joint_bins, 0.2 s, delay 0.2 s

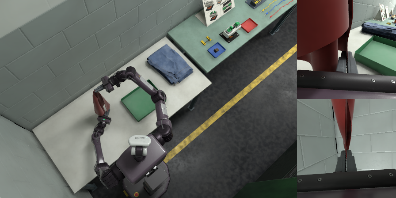R joints 68 35 -32 80 -71 17 -124, 624 -57 570, 26 92 -30, -96 27 0, 2. L joints 22 7 -31 57 -32 13 5, 603 -76 145, 54 -82 -17, -84 -55 0, 2. Torso joints 882. Base. Camera -140 115 2206, 27 -24 -93, -64 -77 1

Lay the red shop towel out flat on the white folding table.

107 130 142 145 146 121 144 1 109 135 135 157 133 112 135 0 128 128 128 128
